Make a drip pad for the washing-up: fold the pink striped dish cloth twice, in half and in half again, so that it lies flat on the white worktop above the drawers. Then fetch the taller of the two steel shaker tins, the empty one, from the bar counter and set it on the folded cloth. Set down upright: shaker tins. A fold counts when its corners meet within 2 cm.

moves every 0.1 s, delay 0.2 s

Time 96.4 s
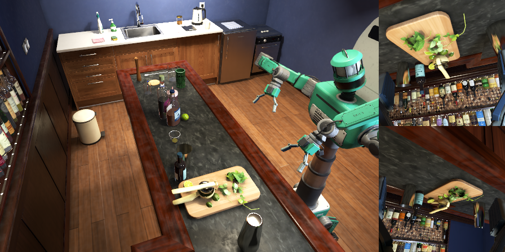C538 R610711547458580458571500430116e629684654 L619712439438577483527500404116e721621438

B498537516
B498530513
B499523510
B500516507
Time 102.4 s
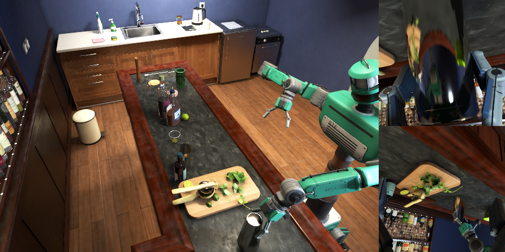C538 R616711522461580455575500434116e628684629 L561732381439577480532500405071e678672400

L513452505e510481501
L524451510e519470498
L535459515e528463497
L544469519e535460497
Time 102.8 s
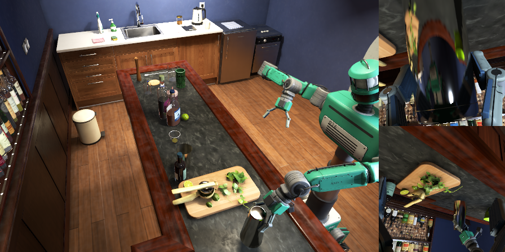C538 R616711522461580455575500434116e628684629 L566715383439577480532500405071e684662399

L549480523e538463498
L552487524e538465501
L552490524e538468504
L553491524e538471506
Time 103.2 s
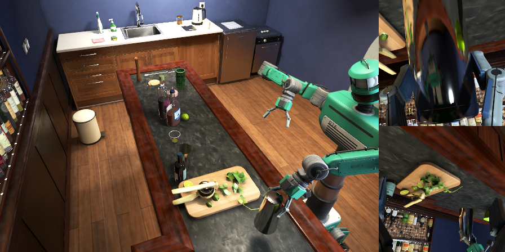C538 R616711522461580455575500434116e628684629 L584706392439576479532500405071e701645399

L553492525e538474508
L553491525e538476509
L552491525e538479510
L552491524e538481510
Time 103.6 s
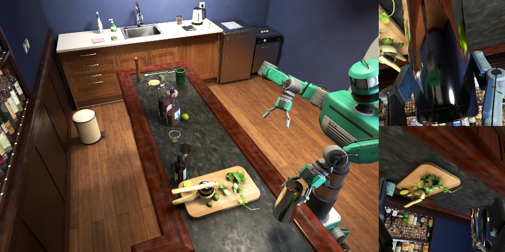C538 R616711522461580455575500434116e628684629 L603703401439576480532500405071e718632402

L551492523e538484510
L546493521e535488509
L541494519e530500492
L533495516e522511474
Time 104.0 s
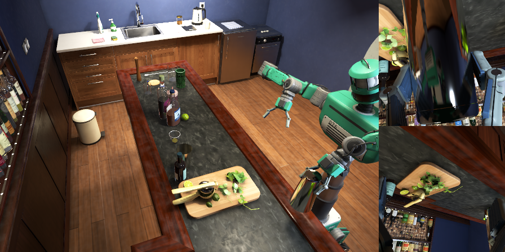C538 R616711522461580455575500434116e628684629 L625700412439576480532500405071e735625407

L525495511e514516468
L515497505e505511479
Le500505491
hold
